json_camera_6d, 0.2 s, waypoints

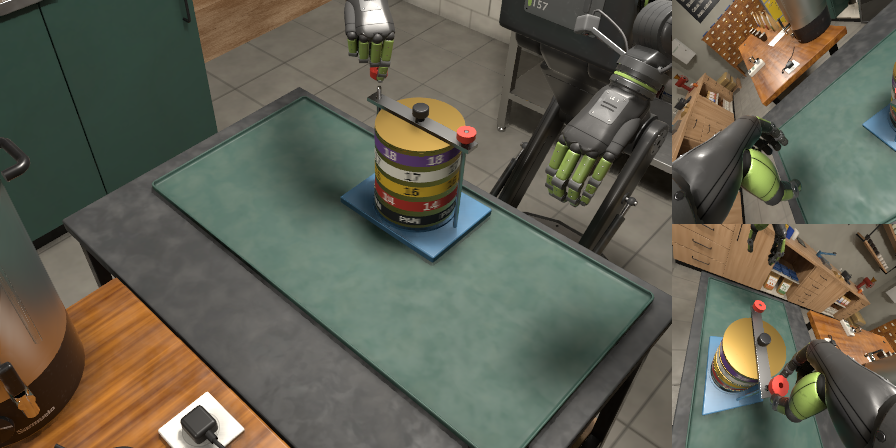R 72 -263 1161, 3 71 70, 16 69 -70, 14, tips 15 26 124, 15 64 125, 7 45 63, -10 42 56, -22 42 51. L 331 -63 953, 3 71 70, 77 -46 44, 53, tips 15 -13 124, 21 -81 125, 4 -80 125, -13 -80 122, -27 -83 110. Camera 899, -3 -71 -70
{"right": {"position": [0.072, -0.263, 1.161], "rotation": [0.987, -0.134, 0.094, 0.161, 0.692, -0.704], "gripper": 0.014, "thumb": [0.015, 0.026, 0.124], "index": [0.015, 0.064, 0.125], "middle": [0.007, 0.045, 0.063], "ring": [-0.010, 0.042, 0.056], "little": [-0.022, 0.042, 0.051]}, "left": {"position": [0.331, -0.063, 0.953], "rotation": [-0.635, -0.525, 0.566, 0.771, -0.464, 0.435], "gripper": 0.053, "thumb": [0.015, -0.013, 0.124], "index": [0.021, -0.081, 0.125], "middle": [0.004, -0.080, 0.125], "ring": [-0.013, -0.080, 0.122], "little": [-0.027, -0.083, 0.110]}}

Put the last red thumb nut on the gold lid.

{"right": {"position": [0.073, -0.256, 1.161], "rotation": [0.987, -0.134, 0.094, 0.161, 0.693, -0.703], "gripper": 0.000, "thumb": [0.016, 0.040, 0.120], "index": [0.017, 0.050, 0.121], "middle": [0.007, 0.044, 0.063], "ring": [-0.010, 0.042, 0.056], "little": [-0.021, 0.041, 0.051]}, "left": {"position": [0.331, -0.063, 0.953], "rotation": [-0.635, -0.525, 0.566, 0.772, -0.464, 0.435], "gripper": 0.053, "thumb": [0.015, -0.012, 0.124], "index": [0.021, -0.081, 0.125], "middle": [0.004, -0.080, 0.125], "ring": [-0.013, -0.080, 0.122], "little": [-0.027, -0.082, 0.110]}}
